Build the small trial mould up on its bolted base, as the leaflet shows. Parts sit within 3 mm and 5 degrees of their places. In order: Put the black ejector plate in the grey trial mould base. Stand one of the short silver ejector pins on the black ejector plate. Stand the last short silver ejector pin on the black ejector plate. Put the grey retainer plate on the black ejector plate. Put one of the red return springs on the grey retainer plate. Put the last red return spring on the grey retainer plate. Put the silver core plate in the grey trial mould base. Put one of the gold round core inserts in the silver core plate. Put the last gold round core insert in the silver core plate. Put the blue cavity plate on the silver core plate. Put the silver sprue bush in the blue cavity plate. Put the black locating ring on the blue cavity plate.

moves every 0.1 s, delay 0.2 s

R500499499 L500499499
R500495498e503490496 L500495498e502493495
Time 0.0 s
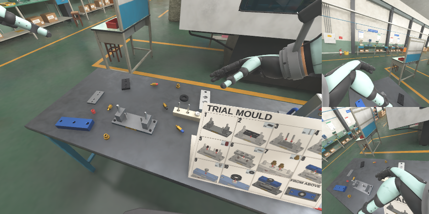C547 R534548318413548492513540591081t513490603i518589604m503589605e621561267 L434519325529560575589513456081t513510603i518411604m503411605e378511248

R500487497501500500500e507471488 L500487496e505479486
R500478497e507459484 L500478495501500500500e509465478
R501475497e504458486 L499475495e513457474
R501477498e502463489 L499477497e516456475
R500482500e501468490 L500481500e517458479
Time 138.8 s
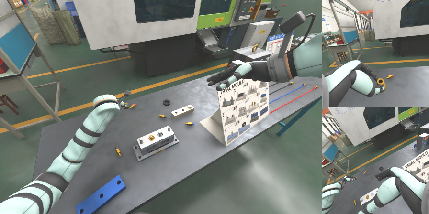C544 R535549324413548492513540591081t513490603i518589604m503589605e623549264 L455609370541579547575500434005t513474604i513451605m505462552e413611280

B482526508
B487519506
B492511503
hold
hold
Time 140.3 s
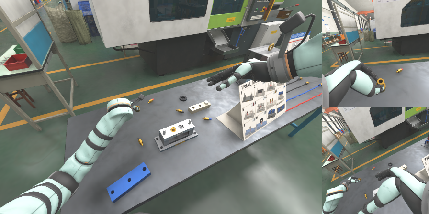C544 R535550324413548491513540591081t513490603i518589604m503589605e624549264 L475611364545579542568500427005t513474604i513451605m505462552e426614283

L549502487500511500500e521498506
L550503486500512500500e521497506
L550505486500511499500e521497506
L549507487500510499500t500488496i502514495e517493511
L546510487500508499500e513489514
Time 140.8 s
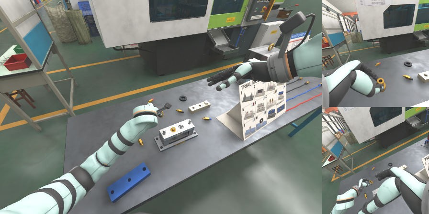C544 R535549324413548491513540591081t513490603i518589604m503589605e625549265 L503613357552579532551500414004t513473604i513450606m505462552e438613286

L534514490500506499500e506489513
L519515494500504499500e500491510
L507509497e498494506
L500502499
Lt501491497i502512496
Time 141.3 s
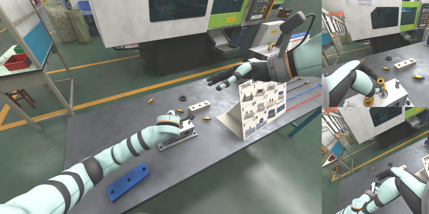C544 R535549324413548492513540591081t513490603i518589604m503589605e624549264 L522620352556579526542500409004t513473604i513450606m505462552e441609291

Lt501495499i502508498
L499499499t501496499i501506498m500500501
hold
Lm500500502
hold
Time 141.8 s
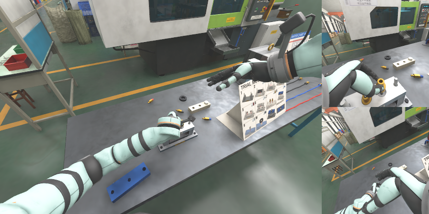C544 R535550324413548491513540591081t513490603i518589604m503589605e624549264 L523621352556578526541500409005t513474604i514450606m505462553e441609291

hold
hold
hold
L497498499
hold
hold
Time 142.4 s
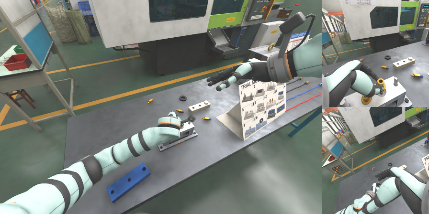C544 R535550324413548491513540591081t513490603i518589604m503589605e624549264 L522621352556578526541500409005t513474604i513450605m505462554e441609291

hold
L499499500502500497500
L498500501504500495500
L498503500
L499506499
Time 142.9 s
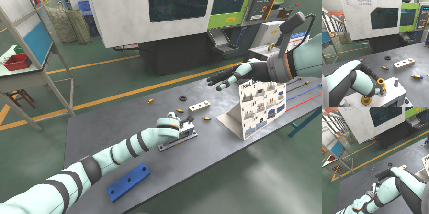C544 R535550324413548491513540591081t513490603i518589604m503589605e624549264 L522621352559576528542501409005t513474604i513450605m505462554e439609291

L499508499
L499508499
L499507499
L499507499
L499507499
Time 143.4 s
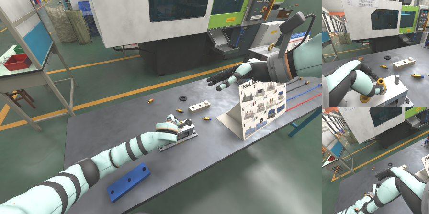C544 R535550324413548491513540591081t513490603i518589604m503589605e624549264 L522626352560575528541501409005t513474604i513450605m505462554e438610290

L498507499
Lt500494499
L499500499
Li501505499
hold
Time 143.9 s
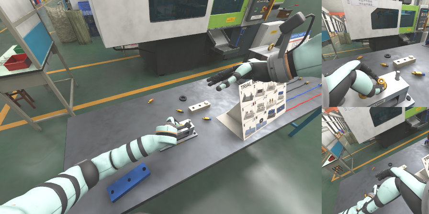C544 R535549324413548491513540591081t513490603i518589604m503589605e624549265 L522629352560575528541501409005t513475604i513451605m505462554e438611289

hold
L499499500
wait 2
Lt500495499i500504499
L499498499t500498500i500501500
Lt500501500i500499500
Lt500501500i500499500
Lt500502500i500498500
Lt500502500i500497500
Lt500506500i500493500m500500501
Lt500511499i500489499m500501504
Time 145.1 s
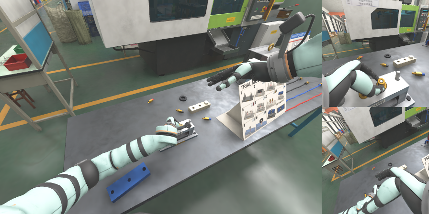C544 R535549324413548491513540591081t513490603i518589604m503589605e624549264 L522629352560575528541501409009t513477605i513449606m505462554e438611289

Lt499508500m500500503
Li499494500m500501506
R499497501 L499496499t499500500e498497504
R500490511 L499489499t500499500
R501481522 L497481499500502500500t500498500
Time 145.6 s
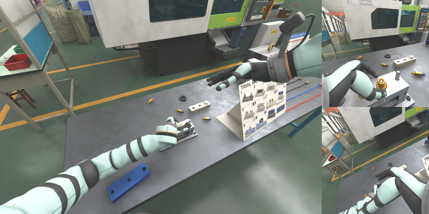C544 R535549325413548491513540591081t513490603i518589604m503589605e624549265 L522629352560575528541501409022t513486605i513437606m505463561e438610289

R502473532 L488479491499511501500m500500501
R501470536 L479482482499520503500
R500473531 L475487478499526505500e450480508
R500480522 L475493478499529505500e449473509
R500489510 L477496479499529505500e453471507
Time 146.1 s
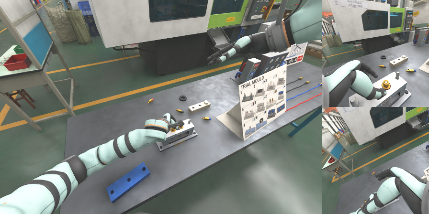C544 R537537341413548491513541591081t513490603i518589604m503589605e616543275 L515620345561578512517502401021t513484605i513437606m505464562e423605292

L479498480500529505500e459469506
R501498499 L481498481500530506500e465467505
L482499482500530506500e472466506
L482499484501529505500
L483500484502529504500
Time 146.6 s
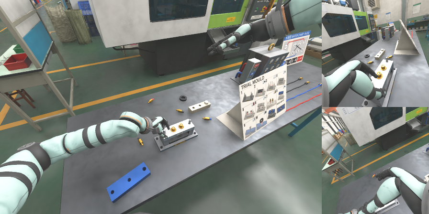C544 R537534344413548491513540591081t513490603i518589604m503589605e615542277 L504620334550584481462502407021t513484605i513437606m505464562e403589295

L484500484502529504500
L484499484503529504500
L484499483503529504500
L484500483504529503500
L485501483504530503500
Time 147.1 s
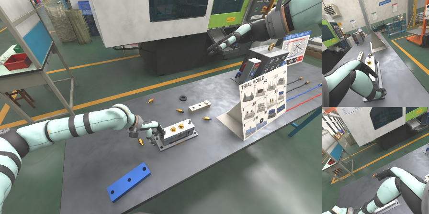C544 R537534344413548491513540591081t513490603i518589604m503589605e615542277 L494621325528589465420502440021t513484605i513437606m505464562e396577296

L485501483504530503500
L485501482504529502500
L484502482505529501500
L484503482505529501500
L484503481505529501500
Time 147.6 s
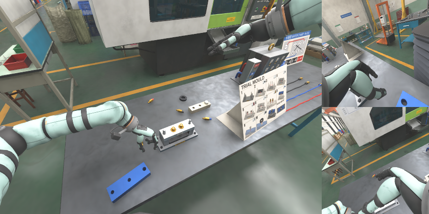C544 R537534344413548491513540591081t513490603i518589604m503589605e615542277 L485622316505594465400502491021t513484605i513437606m505464562e396576296

L483504481505529500500
L482505480504529499500
L481507479504529499500
L480509479505529498500
L480513478504529498500
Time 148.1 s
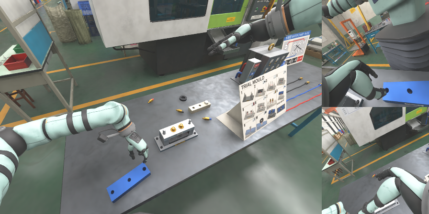C544 R537534344413548491513540591081t513490603i518589604m503589605e615542277 L475625306490597476410501544021t513484605i513437606m505464562e395577296

L480517478504528498500
L485520483503523498500
L491520489502517498500
L496512495501509499500
L499503498500503500500
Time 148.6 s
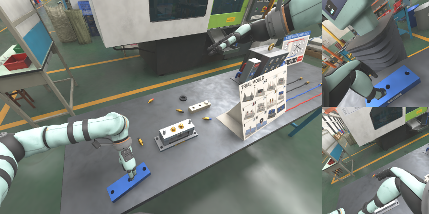C544 R537534344413548491513540591081t513490603i518589604m503589605e615542277 L466635297487599489439501579021t513484605i513437606m505464562e395581294

hold
L499499499
hold
hold
L500499499
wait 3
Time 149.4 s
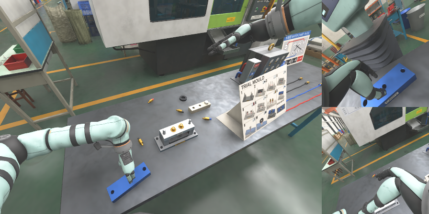C544 R537534344413548491513540591081t513490603i518589604m503589605e615542277 L466637297487599489441501581021t513484605i513437606m505464562e395582293

R499498498
R499497497 L501499499
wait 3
Lt500501500i500499500m500500501
Lt500506501i501493501m499499508
Lt500516501i502484501m498488529
Lt500523500i502478499m497469540
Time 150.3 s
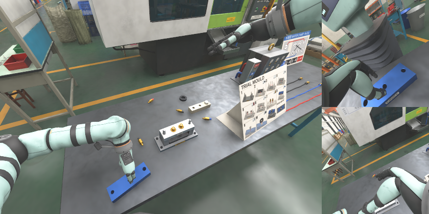C544 R537534344413548491513540591081t513490603i518589604m503589605e615541277 L466637297487599489441501581023t513485605i513435606m505464564e395582294

Lt500521498i503483498m498451533
Li504489497m500462515
Lm501474502
Lm501489499
hold
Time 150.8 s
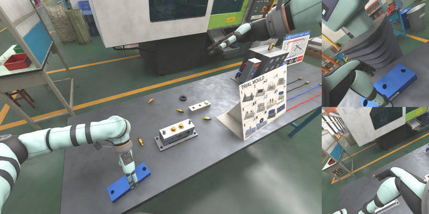C544 R537534344413548491513540591081t513490603i518589604m503589605e615541277 L466637297487599489441501581081t513509604i517414605m503417606e395582294

hold
L501507498m500499500
L502516498
L501519498
L501518498e505515494
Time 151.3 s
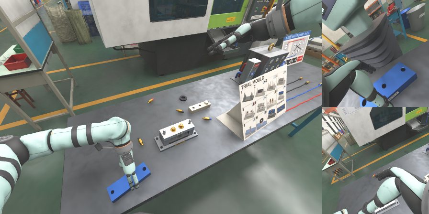C544 R537534344413548491513540591081t513490603i518589604m503589605e615541277 L467640297487598489441501581081t513510603i518414605m504411605e396584293

L500514498
L500509499
L500505499
hold
hold
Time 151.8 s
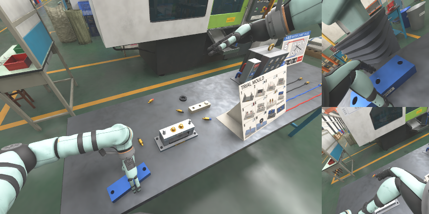C544 R537534344413548492513540591081t513490603i518589604m503589605e615542277 L467648296487598489441501581081t513510603i518414605m504411605e398590291

hold
Lt500491501i500503500m500505500
L500499499i500503500
Lt500492501i500502500m500505500
Lt500494500i500499499m500505500
L500499499t500495500i500497498m500505500
Lt500495500m500505500
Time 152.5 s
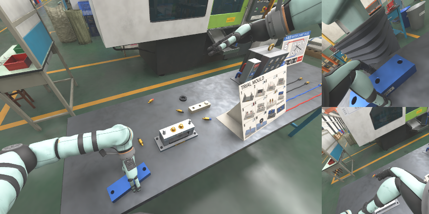C544 R537534344413548491513540591081t513490603i518589604m503589605e615542277 L467648296487599489441501581071t513501604i517421607m504416605e398590291

Lt500494500i500492498m500505500
Lt500495500m500505500
Lt500495500m500505500
Lt500501500m500505500
Lt500501500m500505500
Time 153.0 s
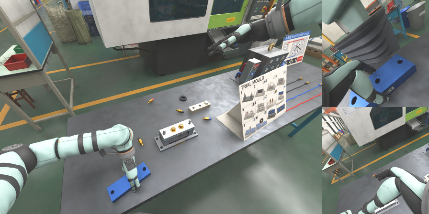C544 R537534344413548491513540591081t513490603i518589604m503589605e615542277 L467648296487599489441501581063t513495604i517415605m504424605e398590291

Lm500505500
Lm500505500
Lt500499500m499500500
Lt501482499i500511502m500505499
Lt502466494i500522503m500510498
Lt504456488i499529502m500515497
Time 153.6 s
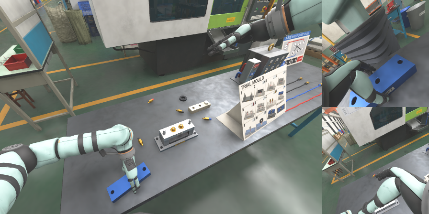C544 R537534344413548492513540591081t513490603i518589604m503589605e615541277 L467648296487599489441501581059t513494604i517416606m503429605e398590291

Lt503461488i499522500m500518496
Lt503460486i499523498m501523495
hold
L500499499i500521498
L500497499500499500500
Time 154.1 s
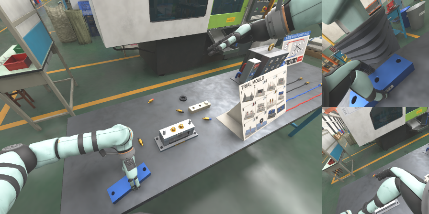C544 R537534344413548491513540591081t513490603i518589604m503589605e615542277 L467648296487599489441501581049t513490605i517427608m503428605e398590291

L500489500500498500500
L502480502500495500500
L510473510500485500500
L517469518500476500500
L520471521500472500500
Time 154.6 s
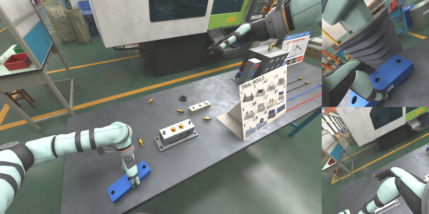C544 R537534344413548491513540591081t513490603i518589604m503589605e615541277 L469642298488599488432501573049t514490605i517427607m504428605e397586292

L520477520500470500500
L519481519500469499500
L517482519501469499500t502459485
L516483518501469500500
L516484517500469500500
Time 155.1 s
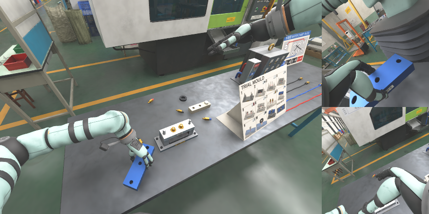C544 R537534343413548491513540591081t513490603i518589604m503589605e615541277 L480631309496598483403501526049t513490605i517427607m504428606e395582293

L516485516500469499500
L516485515501470499500e501501501
L515485515501470499500
L515486515501469499500
L515486515501469500500
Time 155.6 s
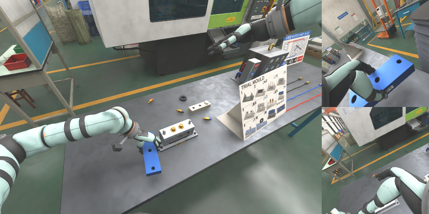C544 R537534343413548491513540591081t513490603i518589604m503589605e615541277 L489624319506598483405501468049t513489605i517427607m504428606e395581294

L516486515501469500500
L516486516501469499500
L516485516501469499500
L516486515501469500500
L517486516501469500500e534507515
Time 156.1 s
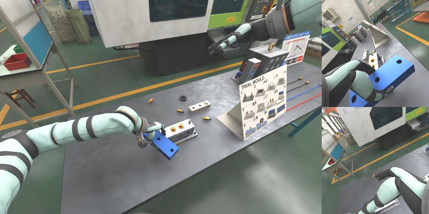C544 R537534343413548491513540591081t513490603i518589604m503589605e615541277 L498618328514598489438501421049t512489605i517427607m504427606e404583299

L518486517501469500500e538505515
L518487518501469500500e541500516
L520487519501470500500e544497515
L521488520501469500500e548496514
L523491522501469500500e552495511
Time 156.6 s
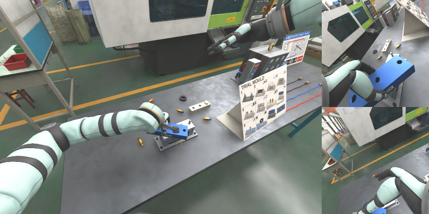C544 R537534343413548491513540591081t513490603i518589604m503589605e615541277 L508613338518598498492500400049t512489605i517427607m504427606e424584307

L524497523502471500500e553495506
L519507518502477501500e542499500
L510515509501483500500e528504497
L503510503501491500500
hold
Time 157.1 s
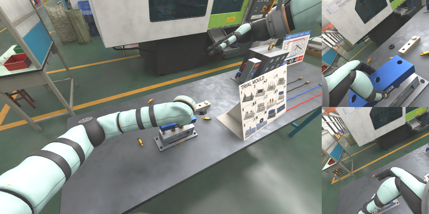C544 R537534343413548491513540591081t513490603i518589604m503589605e615541277 L518617349516598507539500408049t512489605i517427607m504427606e447584309

hold
hold
L499497499
hold
hold
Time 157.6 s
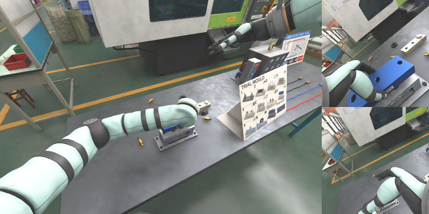C544 R537534343413548491513540591081t513490603i518589604m503589605e615541277 L519618349515599508541501409049t512489605i517427607m504427606e448584309

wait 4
L498496498
hold
hold
hold
L499496497501500498500
L499496496502501496500
